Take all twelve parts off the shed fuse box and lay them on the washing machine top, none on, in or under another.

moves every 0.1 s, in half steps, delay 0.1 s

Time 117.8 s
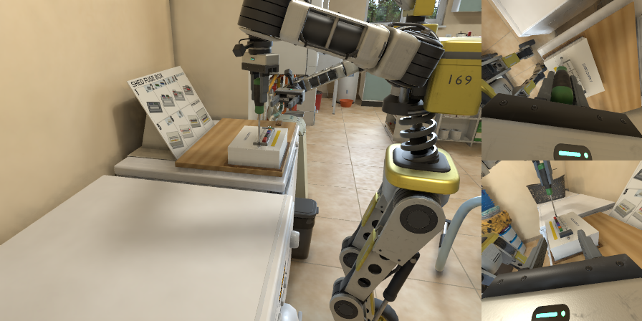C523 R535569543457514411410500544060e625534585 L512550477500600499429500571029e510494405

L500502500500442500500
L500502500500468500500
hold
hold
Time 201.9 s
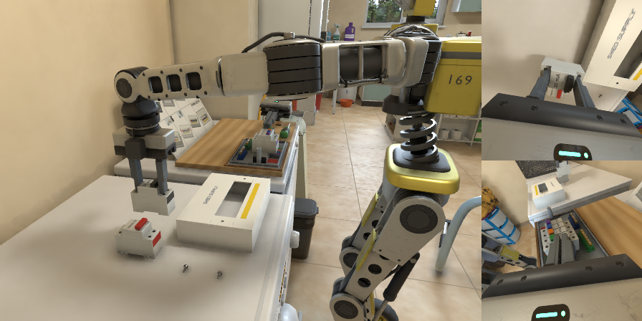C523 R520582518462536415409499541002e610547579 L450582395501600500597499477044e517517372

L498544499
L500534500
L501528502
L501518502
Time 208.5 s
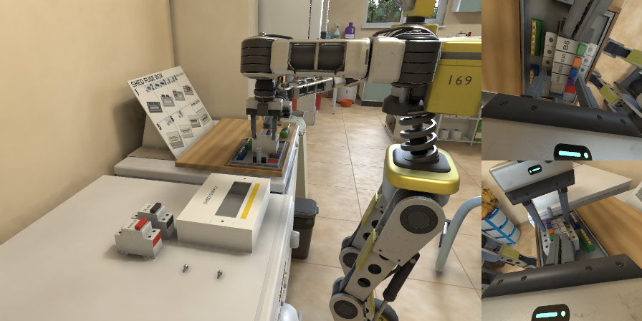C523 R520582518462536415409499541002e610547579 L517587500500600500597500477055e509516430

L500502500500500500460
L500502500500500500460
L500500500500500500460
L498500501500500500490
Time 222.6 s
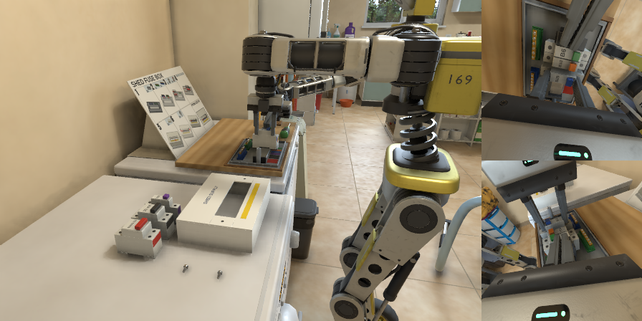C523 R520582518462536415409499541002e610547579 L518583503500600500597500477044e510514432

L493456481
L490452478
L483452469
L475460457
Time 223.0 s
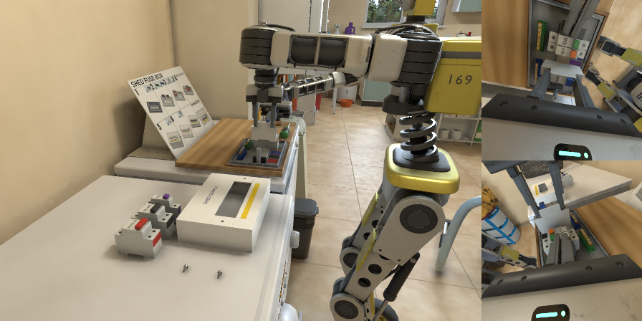C523 R520582518462536415409499541002e610547579 L516575499500600500597500477044e509510428

L461474444
L450486433
L441494425
L435500419
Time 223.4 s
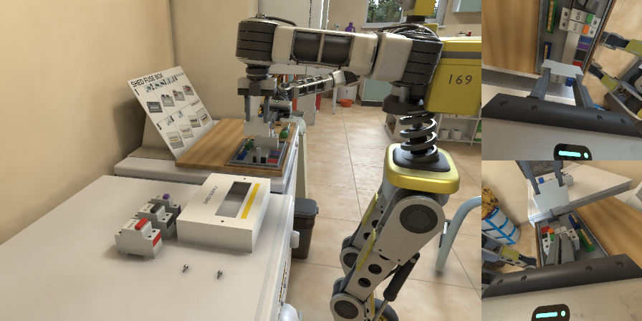C523 R520582518462536415409499541002e610547579 L509569488500600500597500477044e507507416

L432504415
L432506415
L431506418e510498435
L431506418
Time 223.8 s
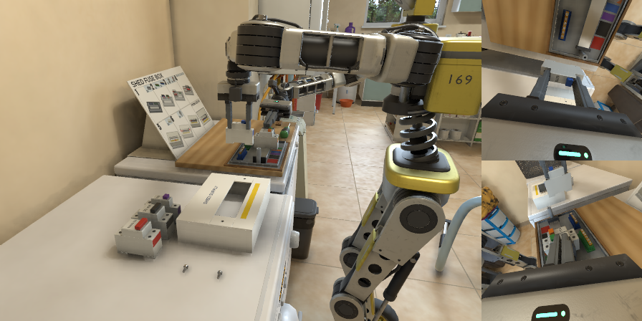C523 R520582518462536415409499541002e610547579 L495569470500600500597500477044e508509399

L431504418
L432504415
L433504417
L433504417
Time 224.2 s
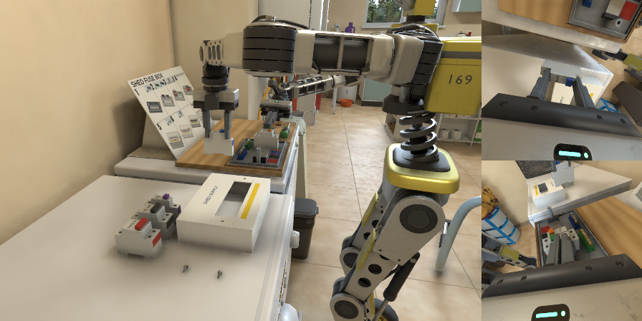C523 R520582518462536415409499541002e610547579 L479571450500600500597500477044e512510385

L433504417
L433504417
L438512422
L446522426
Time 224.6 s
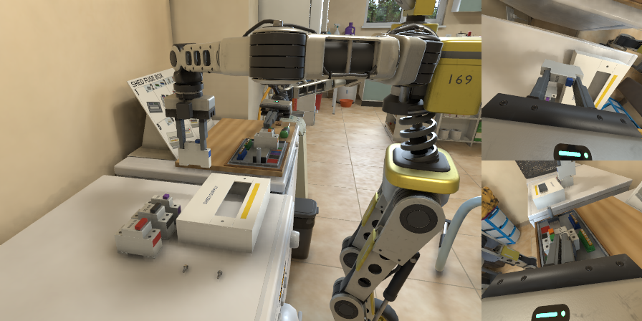C523 R520582518462536415409499541002e610547579 L465572432500600500597500477044e514512379

L456532433
L468540445
L480550460
L489556470
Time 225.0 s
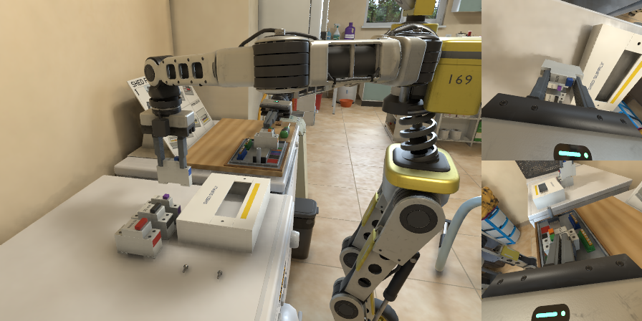C523 R520582518462536415409499541002e610547579 L456579419500600500597500477044e515516377

L495552481e498512501
L495544491
L497534497
L499528498
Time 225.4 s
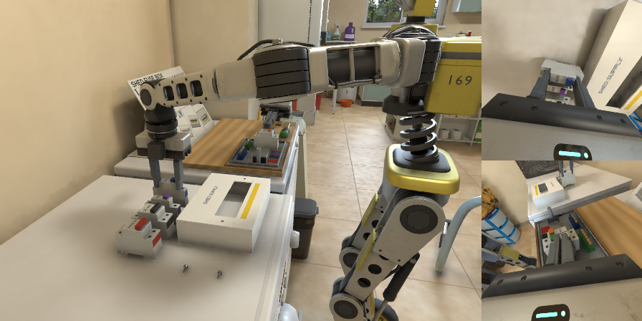C523 R520582518462536415409499541002e610547579 L455590415500600500597500477044e514518378

L499520498
L498510501
L498506501
hold
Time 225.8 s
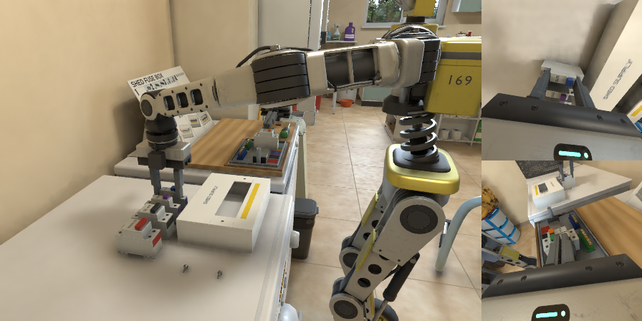C523 R520582518462536415409499541002e610547579 L455593415500600500597500477044e514520378

hold
hold
L500502500500500500516
hold
hold
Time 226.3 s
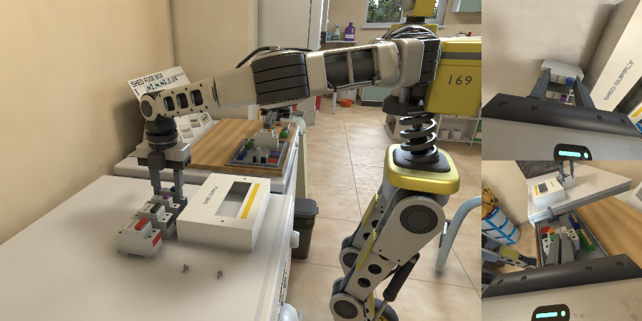C523 R520582518462536415409499541002e610547579 L455594415500600500597500477052e514520378

hold
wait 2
L499496502
L499490502
L501480502
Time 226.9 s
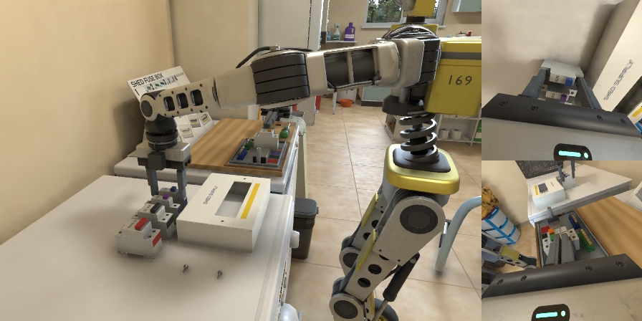C523 R520582518462536415409499541002e610547579 L455593415500600500597500477060e514519378

L502472501
L507466510
L515466525502500499500
L528470540504500499500
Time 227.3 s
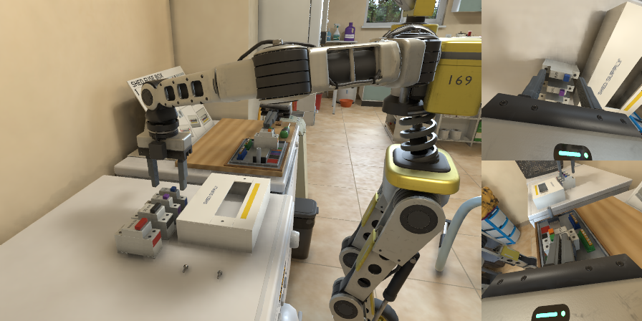C523 R520582518462536415409499541002e610547579 L457586417500600501597500476060e515517377

L540476553504500499500
L549482569506500498500
L557488582508500498500
L560490587508500498500
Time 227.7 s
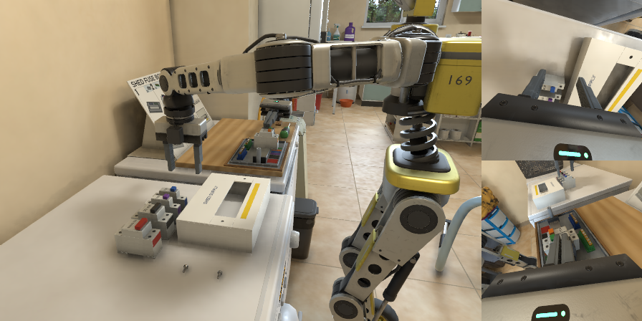C523 R520582518462536415409499541002e610547579 L467582431501600505597501477060e515515376

L563492588507500496500
L562492586507500496500e489492526
L562492586508500498500
L560492587508500498500
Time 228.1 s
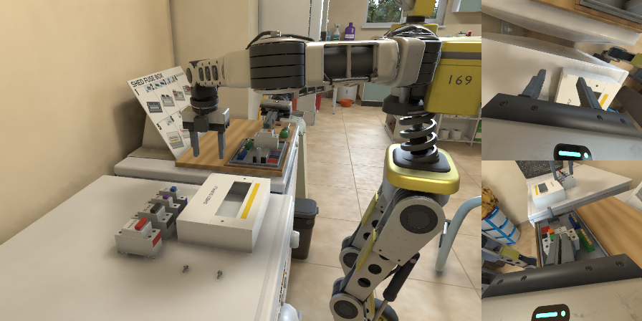C523 R520582518462536415409499541002e610547579 L480580450502599510597500477060e513514381

L563494588508500498500
L563492588508500498500
L564490586508500498500
L564490586508500498500
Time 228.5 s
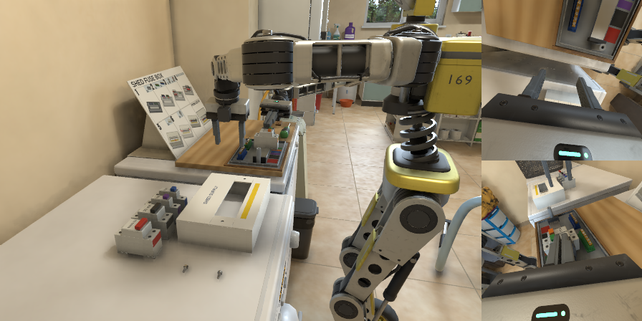C523 R520582518462536415409499541002e610547579 L494578468503599515597500477060e509514391

L562492586508500498500e487496558
L560492587508500498500e489496563
L560490587508500498500e492494567
L560494585508500498500
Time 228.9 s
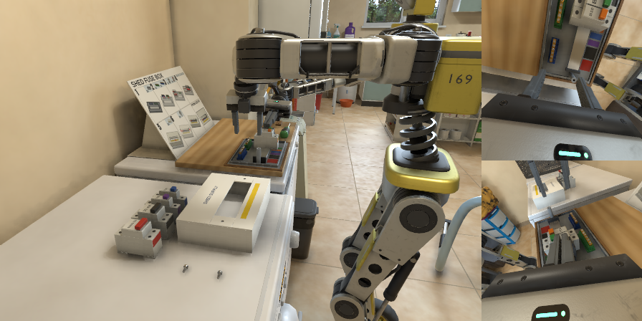C523 R520582518462536415409499541002e610547579 L505576484504598520597500477060e507514400

L555498582508500498500
L547506576506500498500
L536512569504500499500
L524518554
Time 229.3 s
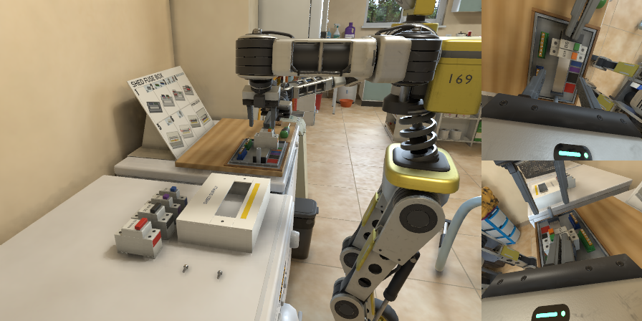C523 R520582518462536415409499541002e610547579 L517577503506597524597500477060e507515419

L515524539502500499500
L509524523
L501522512
L500516506
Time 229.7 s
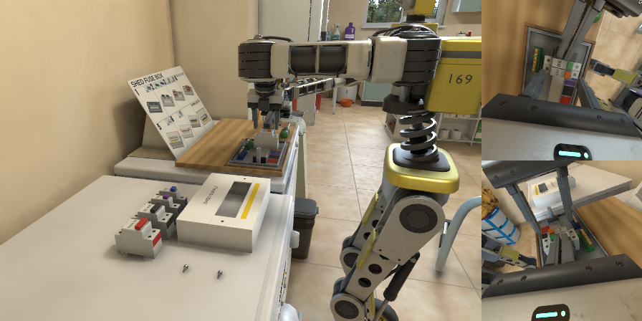C523 R520582518462536415409499541002e610547579 L519581509506597525597500477060e508518424

L501510502
L500504500
hold
hold
L498502501500500500497
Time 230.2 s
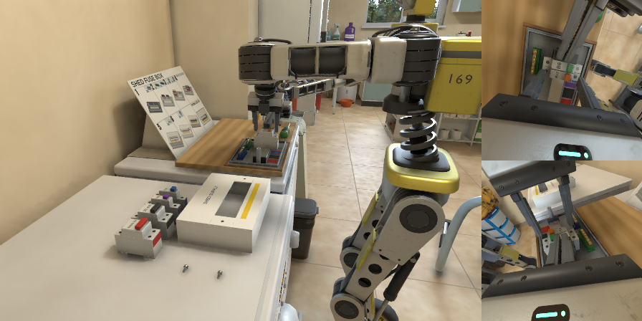C523 R520582518462536415409499541002e610547579 L520583509506597525597500477060e508519425

L498504501500500500496
L498508501
L500510500
L500514500
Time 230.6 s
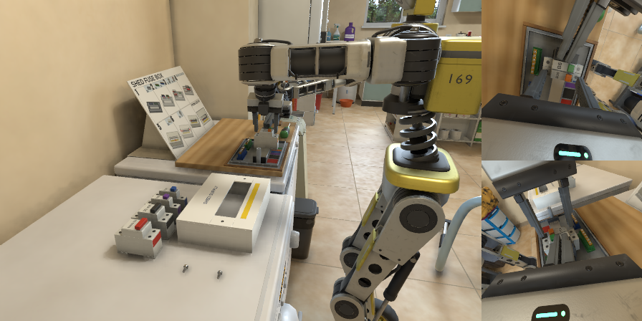C523 R520582518462536415409499541002e610547579 L519584509506597525597500477056e508519425

L500516500
L498516501
L498512501
L498508501
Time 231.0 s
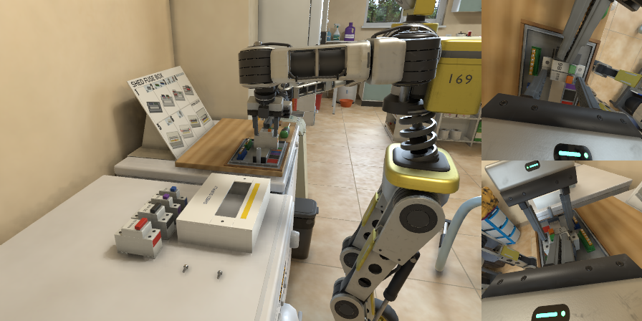C523 R520582518462536415409499541002e610547579 L519587509506597525597500477056e508521425

L500506500
hold
hold
L500502500500502500460
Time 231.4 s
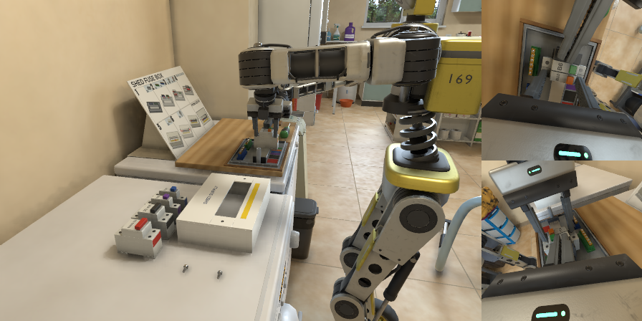C523 R520582518462536415409499541002e610547579 L519588509506597525597500477056e508521425

L500502500500502500460
L498502501500500500460
L498502501500500500490
L498502501500500500490
L498502501500500500490
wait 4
L500500500
hold
L500496500
L500494500
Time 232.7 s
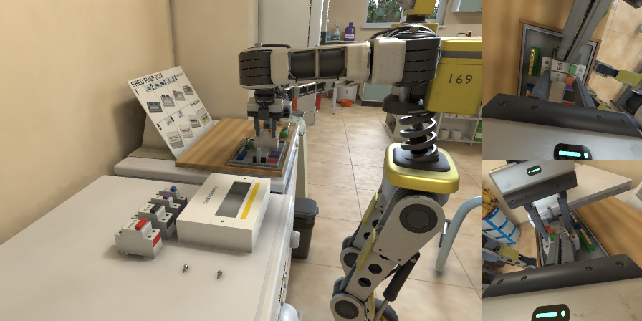C523 R520582518462536415409499541002e610547579 L519588509506597525597500476044e508521425

L499492502
L498494501
L500494500
L500496500
